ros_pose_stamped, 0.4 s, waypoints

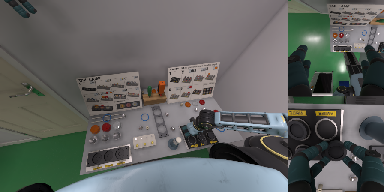R 243 -329 74, 0 0 -100, -2 100 0, 30, tips 18 -23 131, 19 23 131, -19 22 131, -19 -21 131. L 489 284 647, 0 0 -100, 0 -100 0, 112, tips 19 66 131, 19 -66 131, -19 -66 131, -19 66 131. Base. Head -10 54. Camera 125 -14 713, 58 -11 -81, -18 -98 0
right_pose: {position: {x: 0.2430, y: -0.3286, z: 0.0737}, orientation: {x: -0.009, y: 1.000, z: 0.002, w: 0.002}}
right_gripper: {position: 0.0298}
right_thumb: {thumb_x: 0.0182, thumb_y: -0.0230, thumb_z: 0.1306}
right_index: {index_x: 0.0186, index_y: 0.0230, index_z: 0.1309}
right_middle: {middle_x: -0.0186, middle_y: 0.0224, middle_z: 0.1310}
right_ring: {ring_x: -0.0186, ring_y: -0.0214, ring_z: 0.1310}
left_pose: {position: {x: 0.4892, y: 0.2842, z: 0.6467}, orientation: {x: 1.000, y: 0.000, z: -0.001, w: 0.000}}
left_gripper: {position: 0.1117}
left_thumb: {thumb_x: 0.0186, thumb_y: 0.0661, thumb_z: 0.1310}
left_index: {index_x: 0.0186, index_y: -0.0661, index_z: 0.1310}
left_middle: {middle_x: -0.0186, middle_y: -0.0661, middle_z: 0.1310}
left_ring: {ring_x: -0.0186, ring_y: 0.0661, ring_z: 0.1310}
base: {forward: 0.0000, left: 0.0000, turn_left: 0.000}
head: {pan: -0.183, tilt: 0.942}

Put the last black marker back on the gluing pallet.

right_pose: {position: {x: 0.2042, y: -0.3548, z: 0.0560}, orientation: {x: 0.003, y: 1.000, z: -0.001, w: 0.000}}
right_gripper: {position: 0.0151}
right_thumb: {thumb_x: 0.0181, thumb_y: -0.0201, thumb_z: 0.1301}
right_index: {index_x: 0.0186, index_y: 0.0188, index_z: 0.1300}
right_middle: {middle_x: -0.0186, middle_y: 0.0180, middle_z: 0.1301}
right_ring: {ring_x: -0.0186, ring_y: -0.0181, ring_z: 0.1302}
left_pose: {position: {x: 0.4894, y: 0.2842, z: 0.6466}, orientation: {x: 1.000, y: 0.000, z: -0.001, w: 0.000}}
base: {forward: 0.0001, left: 0.0000, turn_left: 0.000}
